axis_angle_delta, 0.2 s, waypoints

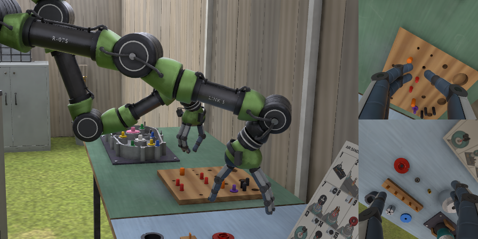R 707 -237 133, 0 -1 -100, 94 -34 0, 126, tips 0 -75 146, 12 74 147, -12 74 147. L 540 316 114, -7 -4 -100, 71 70 -8, 22, tips 0 20 145, 12 -19 147, -12 -19 147. Base. Camera 668 -1392 567, -10 97 -20, 99 11 3

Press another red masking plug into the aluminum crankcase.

right position: 0.0 0.0 0.0
left position: 3.3 -3.7 -1.1; rotation: -0.05 -0.05 -1.00 7.0; gripper: 2.2; thumb: 0.0 -0.1 0.0; index: 0.0 0.0 0.0; middle: 0.0 0.0 0.0
base: 0.0 0.0 0.0
